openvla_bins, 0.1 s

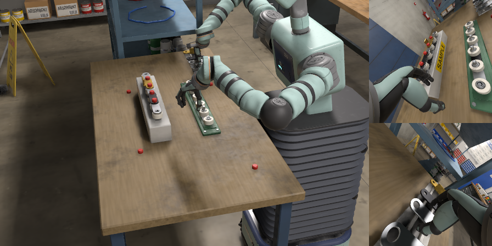R 65 -305 2192, 4 83 55, -21 -53 82, 28, tips 13 10 104, 13 65 106, 5 36 63. L 22 -60 1607, 4 85 53, 84 26 -48, 50, tips 13 -8 105, 20 -70 105, 5 -70 105. Base. Camera 936, -4 -85 -53

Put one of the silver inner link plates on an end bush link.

128 128 128 128 128 128 69 128 130 128 128 125 128 128 128 127 128 128 128 128 128 128 159 128 128 128 128 128 128 128 128 128 128 128 128
